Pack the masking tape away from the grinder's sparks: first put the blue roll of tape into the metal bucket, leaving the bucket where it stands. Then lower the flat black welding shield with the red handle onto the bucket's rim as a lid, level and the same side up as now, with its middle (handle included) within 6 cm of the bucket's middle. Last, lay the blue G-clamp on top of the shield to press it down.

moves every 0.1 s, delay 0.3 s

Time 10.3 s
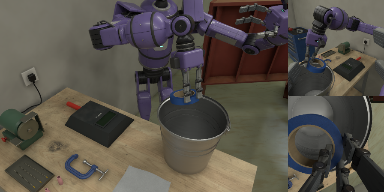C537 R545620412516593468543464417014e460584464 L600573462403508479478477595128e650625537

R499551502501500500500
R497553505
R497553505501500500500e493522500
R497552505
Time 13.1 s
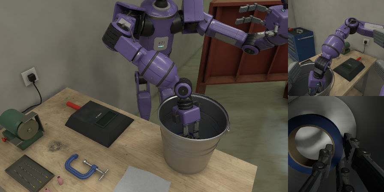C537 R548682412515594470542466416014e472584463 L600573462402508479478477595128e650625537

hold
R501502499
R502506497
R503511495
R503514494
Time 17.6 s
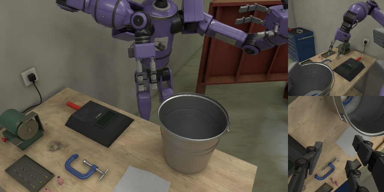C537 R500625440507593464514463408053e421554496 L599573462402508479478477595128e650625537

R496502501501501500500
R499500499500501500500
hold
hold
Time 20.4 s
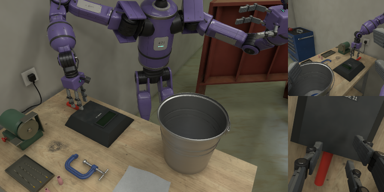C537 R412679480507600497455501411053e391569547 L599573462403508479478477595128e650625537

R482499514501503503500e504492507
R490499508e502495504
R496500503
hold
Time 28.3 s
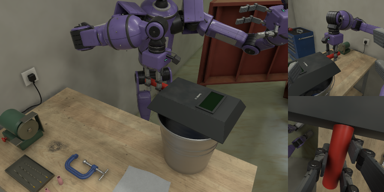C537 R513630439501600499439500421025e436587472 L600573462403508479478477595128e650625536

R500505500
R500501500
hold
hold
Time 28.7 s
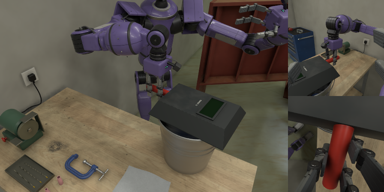C537 R514636439502600498439500421025e436591471 L599573462403508479478477595128e650625537

hold
R500500500500500500529
hold
hold
hold
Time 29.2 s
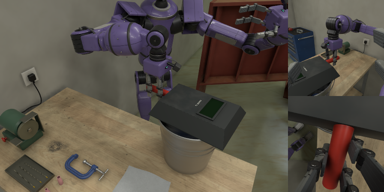C537 R514636439502600498439500421025e436591471 L600573462403508479478477595128e650625536

hold
hold
hold
hold
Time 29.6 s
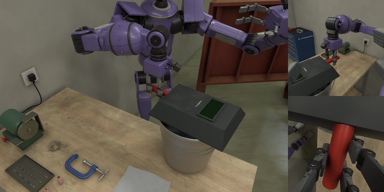C537 R514636439502600499439500421030e436591471 L600573462403508479478477595128e650625536

R499497501
R498492502
R496484502
R493475502499500500504
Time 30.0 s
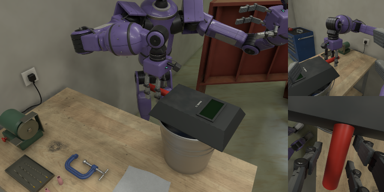C537 R514636439502600498439500421054e436591471 L600573462403508479478477595128e650625536

R487470499498500500509
R479471495496500500500
R470478488494499501525
R463485480492499501500
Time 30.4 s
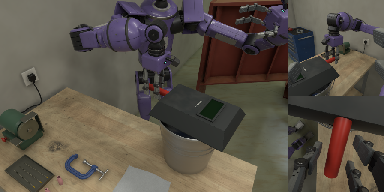C537 R512629440502600498438499421054e435588472 L600573462402508479478477595128e650625536

R459491475491499500534
R458496473490499500500
R458502474490499501509
R461511476490500502500
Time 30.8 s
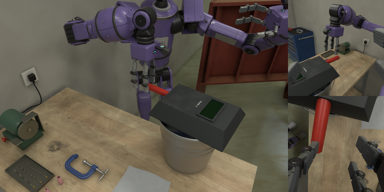C537 R500619434502599489439492421075e427584478 L600573462402508479478477595128e650625536

R464521478490500502500e477502522
R467530479490499503500e479503521
R468535480492499503500
R469539482494500503500
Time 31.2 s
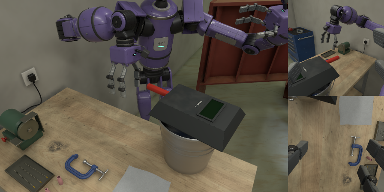C537 R482620423502597475440480422102e416584487 L600573462403508479478477595128e650625537

R469539481497500502500
R470540482502499501500
R469539482505499501500
R469539482508500501500
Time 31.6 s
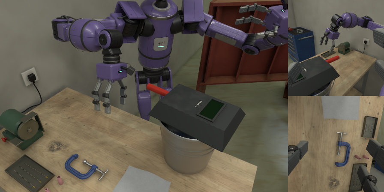C537 R468635414498593463442469424102e408587494 L600573462403508479478477595128e650625536

R470540482510500500500
R470540482510499500500
R470539482510499499500
R470539483511499499500
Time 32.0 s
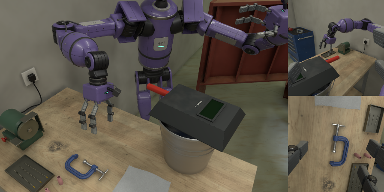C537 R454652406497595470444474422102e408592493 L599573462403508479478477595128e650625537

R472537483511499499500
R476533485509500499500
R482525488507500499500 L500500500500500500500
R488516492504500500500
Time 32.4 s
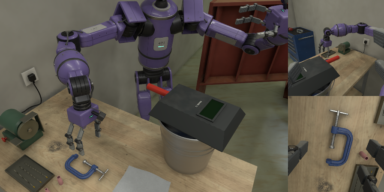C537 R441669398499599487445488417102e415602486 L599573462403508479478477595128e650625537

R494509496502500500500
hold
R500501499
hold
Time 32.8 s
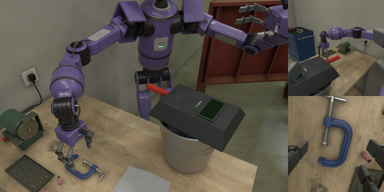C537 R432680392501600499445499416102e426609477 L599573462403508479478477595128e650625537

hold
R501505500
R500512500500500501500
R501524500
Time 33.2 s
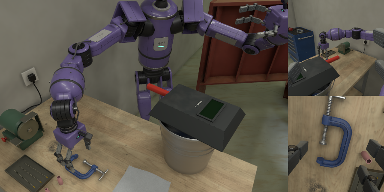C537 R431681392501600499445500416102e427610476 L599573462403508479478477595128e650625537

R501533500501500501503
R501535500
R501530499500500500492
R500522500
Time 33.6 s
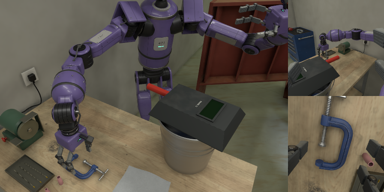C537 R432687392500600499445499416102e429613476 L599573462403508479478477595128e650625537

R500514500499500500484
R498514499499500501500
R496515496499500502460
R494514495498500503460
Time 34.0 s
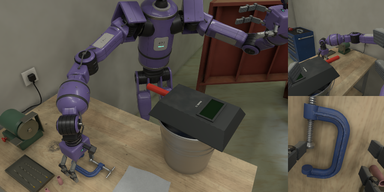C537 R432698392501600501445501416106e434619474 L600573463403508479478477595128e650625537

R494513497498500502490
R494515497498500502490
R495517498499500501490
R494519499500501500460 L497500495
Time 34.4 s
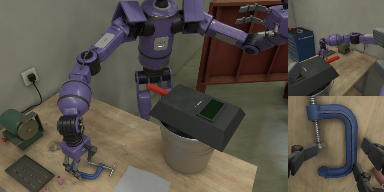C537 R433698393501600502446502416081e435619473 L600573463403508479478477595128e650625537

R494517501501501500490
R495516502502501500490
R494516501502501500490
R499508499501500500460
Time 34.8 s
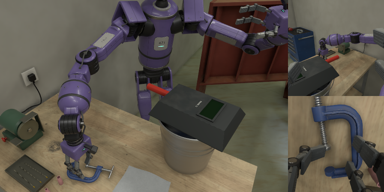C537 R433698391500600499446499416063e434619474 L600573463403508479478477595128e650625537

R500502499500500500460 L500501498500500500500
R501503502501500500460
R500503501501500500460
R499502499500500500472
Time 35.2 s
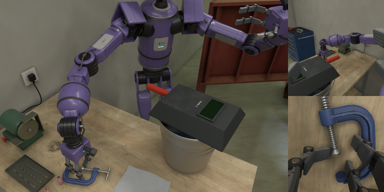C537 R432701391499600500446499416052e433620474 L599573462403508479478477595128e650625536

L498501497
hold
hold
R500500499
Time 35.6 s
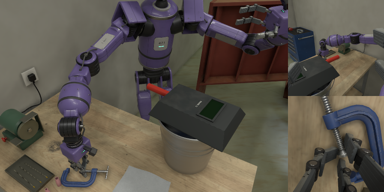C537 R432701392500600500446500416020e434620474 L600574462403508479478477595128e650625537

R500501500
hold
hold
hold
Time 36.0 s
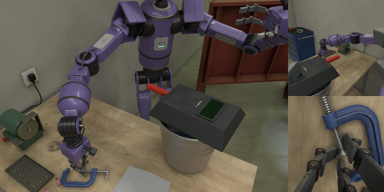C537 R432701392499600500445500416019e434620474 L600574462403508479478477595128e650625537

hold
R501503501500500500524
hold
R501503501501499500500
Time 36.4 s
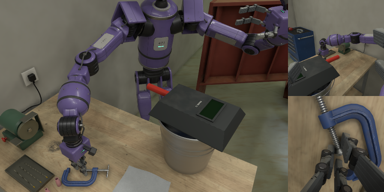C537 R432700392499600499445499416007e434620474 L600574462403508479478477595128e650625537

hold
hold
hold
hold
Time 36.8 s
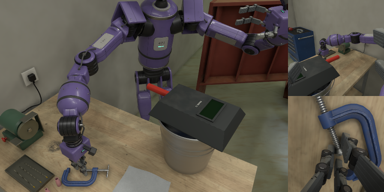C537 R432700392500600499445499416008e433620474 L600574462403508479478477595128e650625537

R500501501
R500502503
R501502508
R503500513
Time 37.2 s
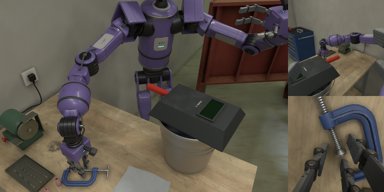C537 R432701392500600500446500416031e434620474 L600573462403508479478477595128e650625537

R506499518
R507500523
R508500525
R507500525
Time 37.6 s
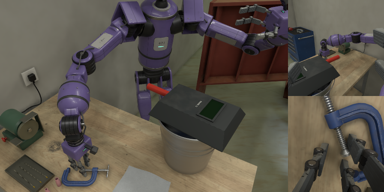C537 R433701395499600500446499416032e429619477 L600574462403508479478477595128e650625537

R507496521
R505491518501500499504
R503482511
R502474504501499500513
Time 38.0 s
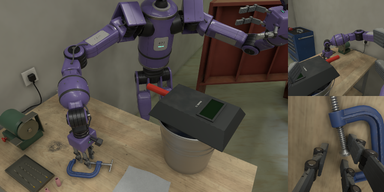C537 R436701405499600499446499416032e418616484 L600574462403508479478477595128e650625537

R502474497500495500500
R501480493501490500524
R502486489501486500500
R503490487500483500528
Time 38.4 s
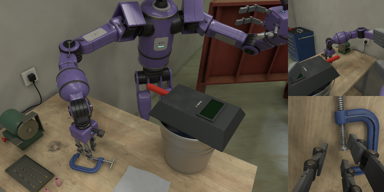C537 R437693410499600500446499416039e413611488 L600574462403508479478477595128e650625537

R503492487500482500500
R502492487500483500525
R503493487500483500500
R503493488500484500514
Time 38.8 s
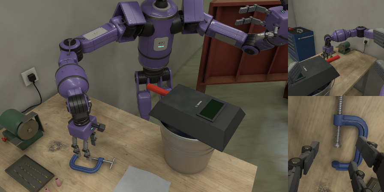C537 R438686406499600500464500407071e415609486 L600574462403508479478477595128e650625537

R503495490500487500500
R501496493500491500500
R501499497500495500500
R500499499
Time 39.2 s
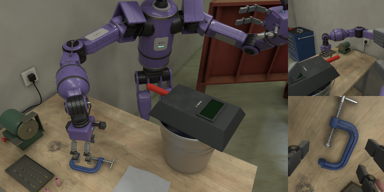C537 R440683400500600500489500401102e420609481 L600574462403508479478477595128e650625537

hold
hold
R499504500500503500500
R498509499500505500500
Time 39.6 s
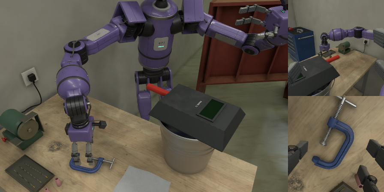C537 R440682399500600500498500400102e422609480 L600574462403508479478477595128e650625537

R497516499500509500500
R497521499500513500500
R497525499500513500500
R497526500500511500503
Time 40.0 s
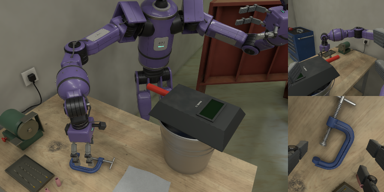C537 R440684398500600500494500400102e422610480 L600574462403508479478477595128e650625537

R498524500499507500500
R499522500499503500492
R499516500
R500511500500500500488
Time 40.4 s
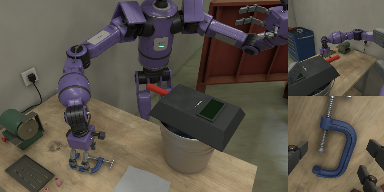C537 R438694398500600500476500403102e424615479 L600574462403508479478477595128e650625537

R500507499
R500504500
hold
hold
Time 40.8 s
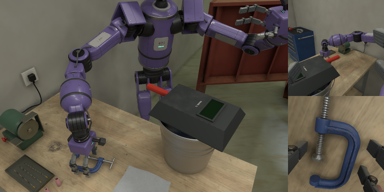C537 R438701398500600500473500404098e425619479 L600574462403508479478477595128e650625537

hold
R500500500500500500460
R500500500500500500460
R500500500500500500460
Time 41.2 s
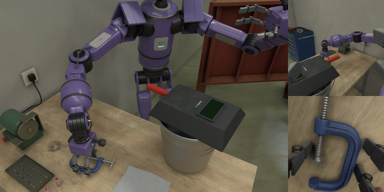C537 R438702398500600500473500404090e426619479 L600574462403508479478477595128e650625537

R500500500500500500460
R500501500500500500460
R500501500500500500460
R500501500500500500490
R500501500500500500490
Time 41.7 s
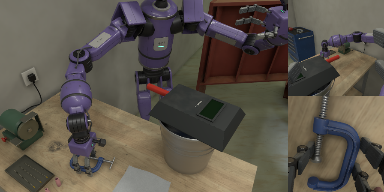C537 R438702398500600500473500404077e426619479 L600574462403508479478477595128e650625537

R500501500500500500490
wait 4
R500499500
R500496500
R500488500
R500479499
R500471500
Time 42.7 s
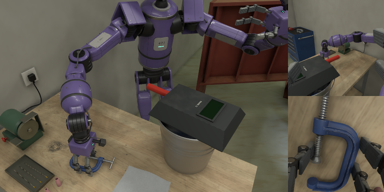C537 R438702398500600500474500404075e425619479 L600574462403508479478477595128e650626537

R501469501
R500474500
R500484500
R500492500
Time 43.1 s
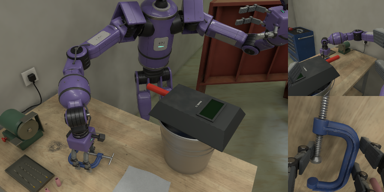C537 R438693398500600499473499404075e423616480 L600574462403508479478477595128e650625537

hold
hold
hold
R503492500499500500500
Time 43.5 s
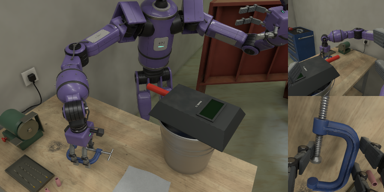C537 R438687398500600500474500404075e422612480 L600574462403508479478477595128e650625537

R506485501498501501500
R510473501496502501500
R514463502494502500500
R518454503493502500500
R520450503492503501500
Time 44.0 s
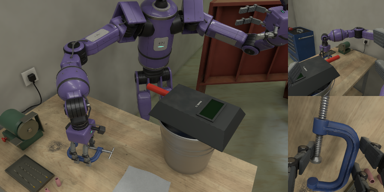C537 R439684398500600498473498404075e421610481 L599574462403508479478477595128e650625537

R521448503492503500500
R521448503492502500500
R521448503493502500500
R521447502493503499500
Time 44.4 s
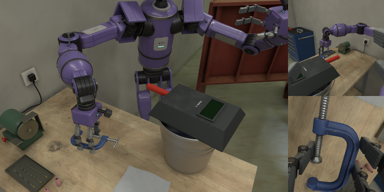C537 R447663399498599485469485406075e415601485 L600574462403508479478477595128e650625537

R521447502493503499500
R521448503493503499500
R522449503494502499500e507482496
R523451503496502498500e509483495
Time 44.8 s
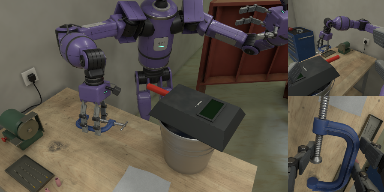C537 R456641400497596474465475410075e413593487 L600574462403508479478477595128e650626537

R529458504497502498500
R534468505499503497500
R542481506502503496500
R549490507503502496500
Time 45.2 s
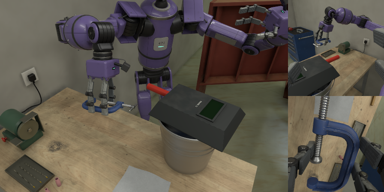C537 R466619402498594466460468414075e416586486 L600574462403508479478477595128e650626537

R553496508504501496500
R555498509505502496500
R555499509506502496500
R555499509506502497500
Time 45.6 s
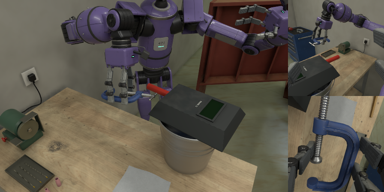C537 R486613405502595469456473415075e425584479 L599574462403508479478477595128e650625537

R555499509506502498500
R554499509505502498500
R554499509505502499500
R553500509505503499500e545494489
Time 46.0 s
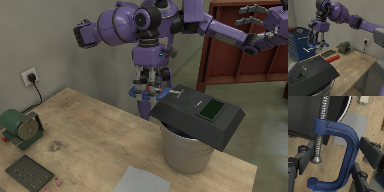C537 R510613409506597478451483414075e441584470 L599574462403508479478477595128e650625537

R549503509505503500500e542489493
R542507507506502501500e539489496
R529512505507501502500
R517516504508501503500
